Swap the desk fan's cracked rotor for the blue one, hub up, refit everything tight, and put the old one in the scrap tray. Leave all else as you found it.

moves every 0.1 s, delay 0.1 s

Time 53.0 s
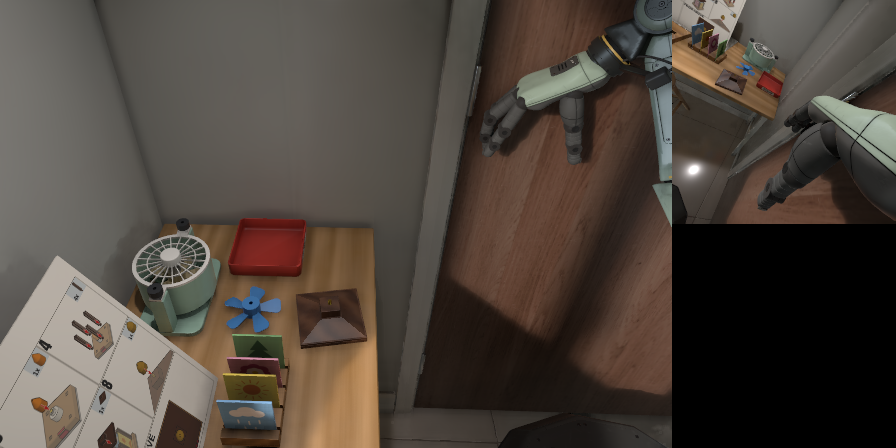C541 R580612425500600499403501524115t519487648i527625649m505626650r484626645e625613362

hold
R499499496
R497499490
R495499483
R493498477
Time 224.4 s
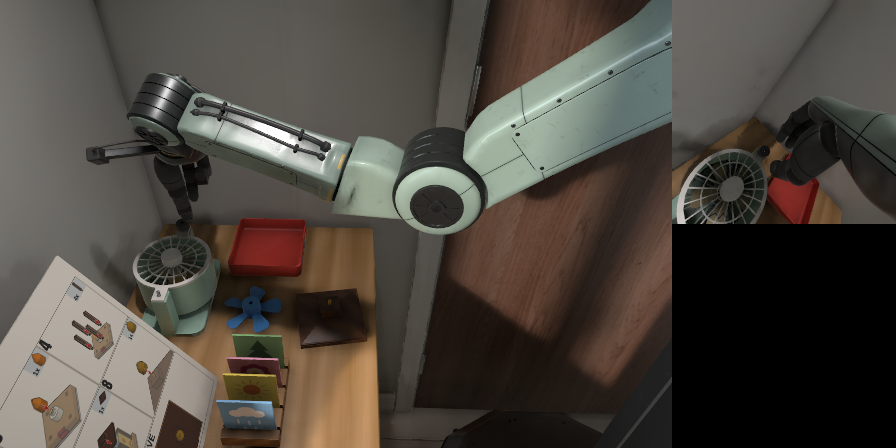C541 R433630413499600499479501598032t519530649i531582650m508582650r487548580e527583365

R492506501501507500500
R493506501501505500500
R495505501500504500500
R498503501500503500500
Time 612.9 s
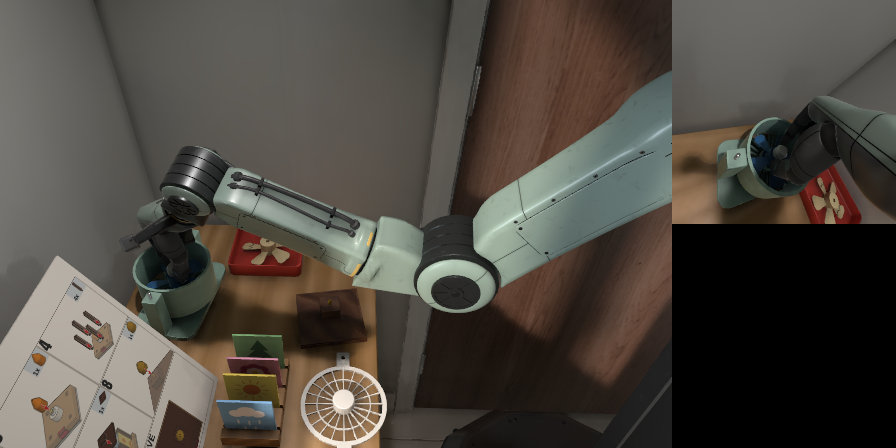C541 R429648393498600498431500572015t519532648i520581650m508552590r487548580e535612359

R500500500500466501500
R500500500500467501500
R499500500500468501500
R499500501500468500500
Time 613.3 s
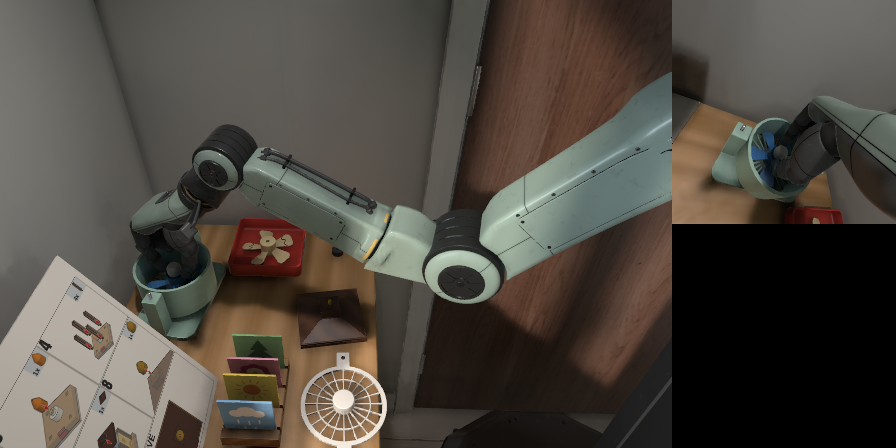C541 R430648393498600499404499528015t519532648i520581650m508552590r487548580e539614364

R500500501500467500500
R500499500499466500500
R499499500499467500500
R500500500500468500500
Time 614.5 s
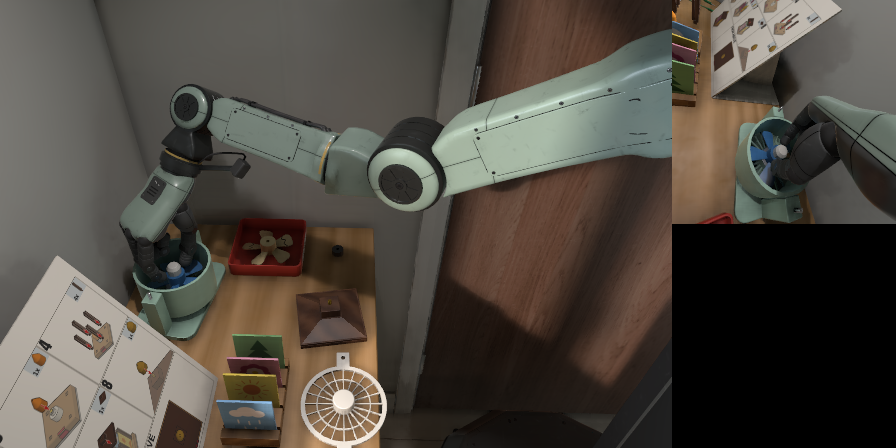C541 R429648395501600499434500425015t519532648i520581650m508552590r487548580e522591383

hold
Rt500502500i500498500
Rt500504500i500496500
Rt500504500
Rt500504500i500496500
Rt500503500i500496500
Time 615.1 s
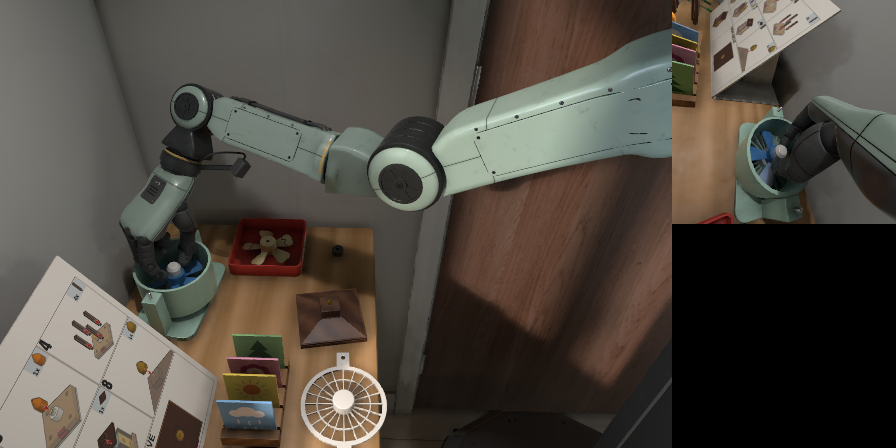C541 R429648395501600499433500425010t519535648i520578650m508552590r487548580e522591383

Rt500503500i500496500
Rt500499500i500499500
Rt500503499i500497499m500500498r500500499
Rt501506498i501495498m501500496r500500496
hold
Ri501495499m500500496r500500496
Rm500500496r500500497
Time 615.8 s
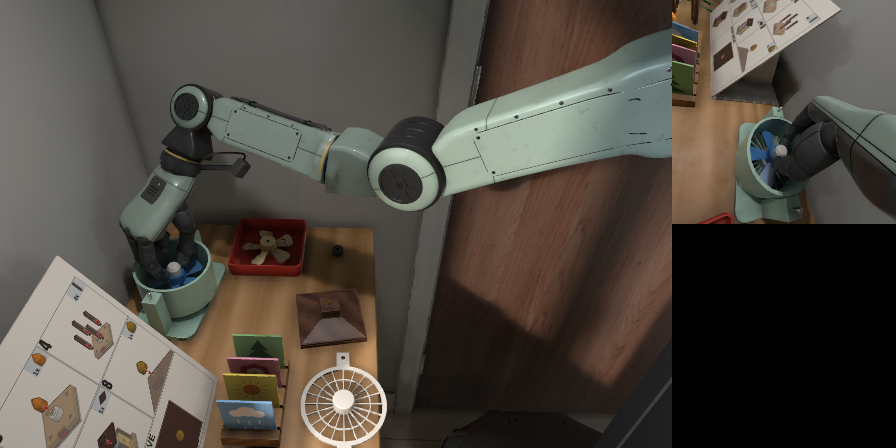C541 R429648395501600499433500425006t520538648i521575650m508552586r487548576e522591383

Rm500500496r500500497
Rm500500496r500501497
hold
R500499500500502500500m500500497r500501497
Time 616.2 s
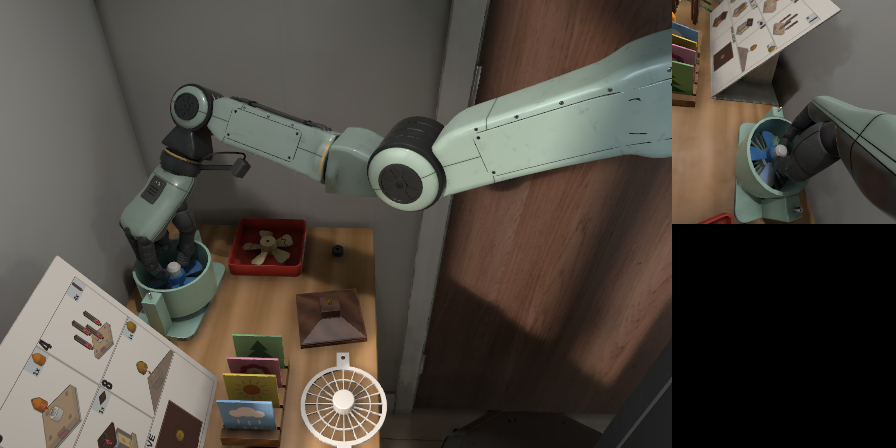C541 R429648395501600499433500425006t520538648i521575650m508552582r487549573e522591383

R500500500500506500500
R500500499500509500500m500501498r500501498
R500499499501512500500
R500499500501515500500
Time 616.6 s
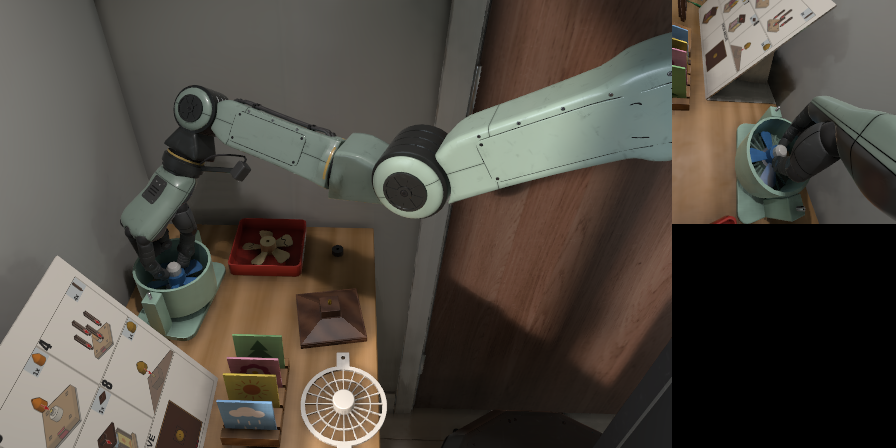C541 R429648395501600499428500431007t519538648i521574650m508553579r486550570e524594382

R500500500500516500500
R500500500500517500500
R500500500500519500500
R500500500500521500500
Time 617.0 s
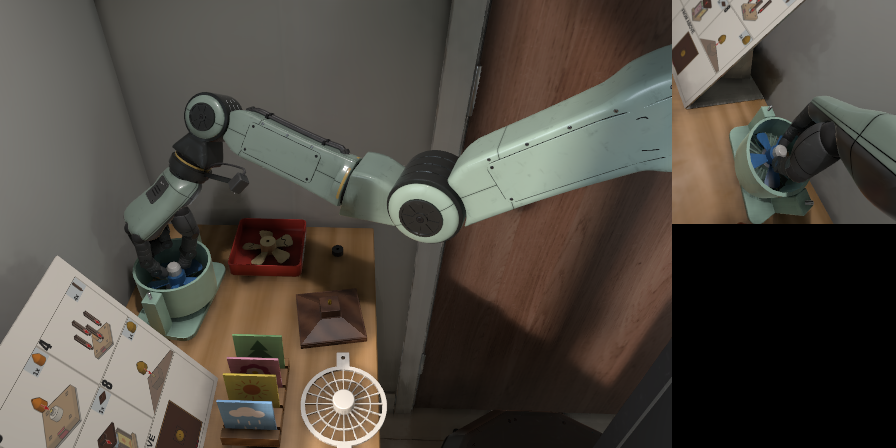C541 R430648394501600499413501451007t519537648i521574650m508553578r486551569e530602378

R500500500500522500500
R500500500500522500500
R500500500500523500500
R500500500501524500500
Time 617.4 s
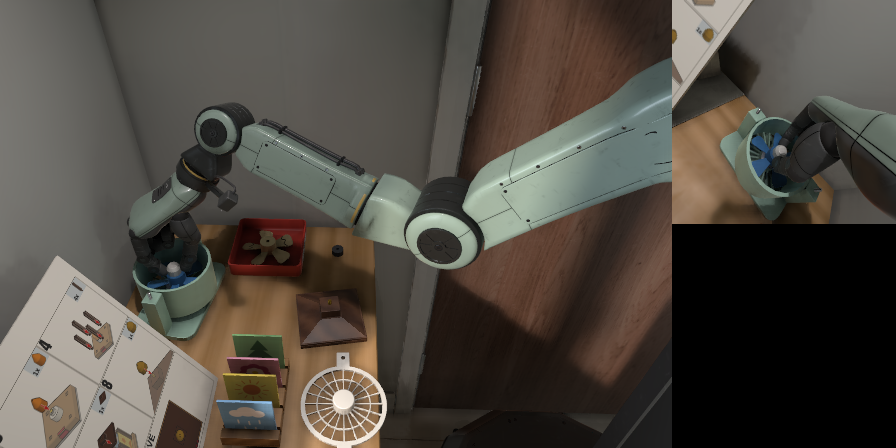C541 R430648394501600498402501482007t519537648i521574650m508553578r486551569e535608373

R500500499501524499500
R499500499500525499500
R499500500500525500500
R500499500500525500500
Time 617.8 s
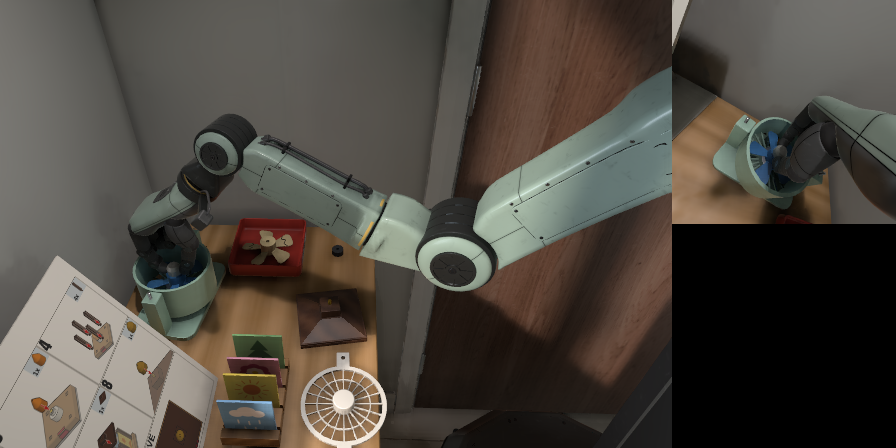C541 R430648394501600497402501520007t519537648i521574650m508553578r486551569e538612367

R500499500500525500500
R499500499501525500500t503507499
R500500500501524499500
R500499500500523499500
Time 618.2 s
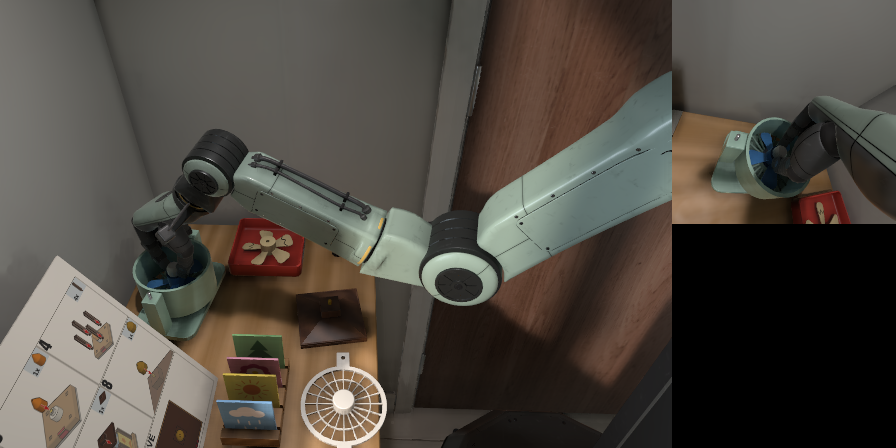C541 R429648394499600497417501556008t519536648i521573650m508553578r486551569e537613362

R499500500500523500500
R499500500500522500500
R500499499500521499500i500497499
R500500500500520499500
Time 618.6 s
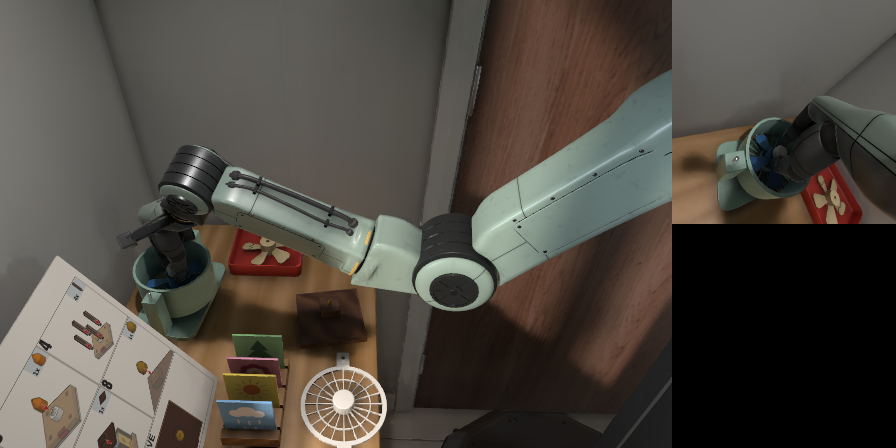C541 R429648393497600497441501581008t520537649i521573650m508553578r486551569e534611359

R499500500500519499500
R499499500501517499500
R500499500501515499500
R500500500500513499500
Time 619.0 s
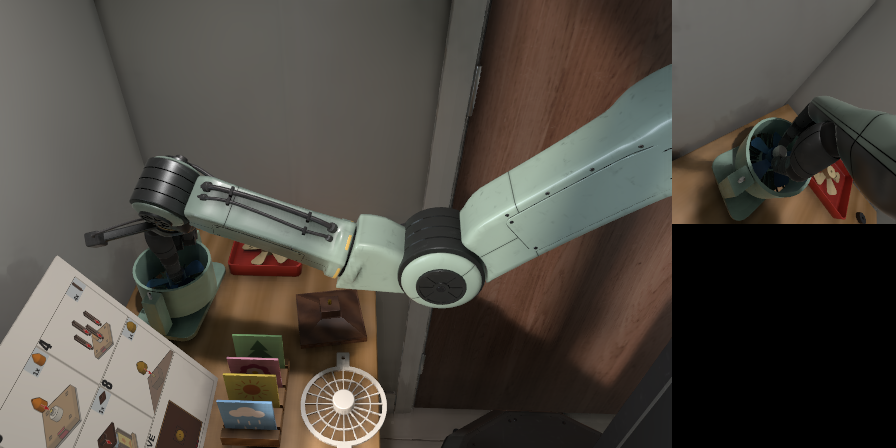C541 R429648393497600497467501594008t520537649i521574650m508553578r486551569e528607356

R499499500500512500500
R500499500500509500500
hold
hold
